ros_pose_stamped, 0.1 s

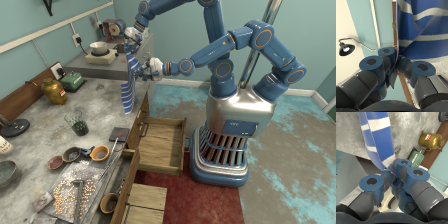R -5 -689 1001, 29 -51 -81, 41 -70 59, 0, tips 0 -4 116, 17 9 120, -18 7 119. L 204 -566 986, 0 -99 -16, 0 16 -99, 0, tips 0 12 115, 17 -1 116, -17 -3 117. Camera 831 -347 1342, -72 -10 -69, -14 99 1
right_pose: {position: {x: -0.0054, y: -0.6889, z: 1.0012}, orientation: {x: 0.919, y: 0.247, z: 0.078, w: 0.297}}
right_gripper: {position: 0.0000}
right_thumb: {thumb_x: 0.0000, thumb_y: -0.0043, thumb_z: 0.1160}
right_index: {index_x: 0.0165, index_y: 0.0092, index_z: 0.1200}
right_middle: {middle_x: -0.0179, middle_y: 0.0067, middle_z: 0.1190}
left_pose: {position: {x: 0.2036, y: -0.5660, z: 0.9863}, orientation: {x: 0.002, y: 0.762, z: -0.648, w: 0.001}}
left_gripper: {position: 0.0000}
left_thumb: {thumb_x: 0.0000, thumb_y: 0.0120, thumb_z: 0.1152}
left_index: {index_x: 0.0174, index_y: -0.0007, index_z: 0.1159}
left_middle: {middle_x: -0.0166, middle_y: -0.0027, middle_z: 0.1170}

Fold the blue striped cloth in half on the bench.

right_pose: {position: {x: 0.0116, y: -0.7210, z: 1.0325}, orientation: {x: 0.895, y: 0.303, z: 0.103, w: 0.312}}
right_thumb: {thumb_x: 0.0000, thumb_y: 0.0045, thumb_z: 0.1108}
right_index: {index_x: 0.0148, index_y: 0.0023, index_z: 0.1166}
right_middle: {middle_x: -0.0152, middle_y: 0.0024, middle_z: 0.1168}
left_pose: {position: {x: 0.1955, y: -0.5651, z: 1.0184}, orientation: {x: -0.016, y: 0.749, z: -0.662, w: 0.017}}
left_thumb: {thumb_x: 0.0000, thumb_y: 0.0101, thumb_z: 0.1147}
left_index: {index_x: 0.0153, index_y: -0.0001, index_z: 0.1156}
left_middle: {middle_x: -0.0154, middle_y: -0.0001, middle_z: 0.1157}
